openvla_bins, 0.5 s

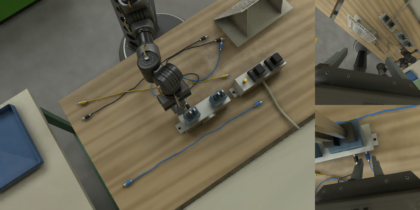R 80 10 1079, 22 45 86, -84 54 -7, 26. L 312 -489 663, 8 25 96, -48 86 -18, 110. Base. Camera 1111, -8 -25 -96

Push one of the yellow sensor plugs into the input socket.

128 128 127 128 128 128 60 128 128 128 128 128 128 255 128 128 128
